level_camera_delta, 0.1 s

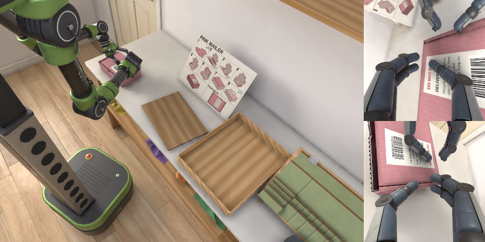R -265 992 1105, -4 62 78, 63 -59 51, 21, tips 0 -19 145, 12 19 146, -12 19 146. L -284 994 1189, 83 54 -13, -52 67 -53, 18, tips 0 17 144, 12 -18 147, -12 -18 147. Base. Camera 1089, 3 80 60, 100 -4 0

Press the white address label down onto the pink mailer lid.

R499508499499500500517t500483503i500500500m500500500 L479503480491495504504t500503501i500500500m500501500 B500500500
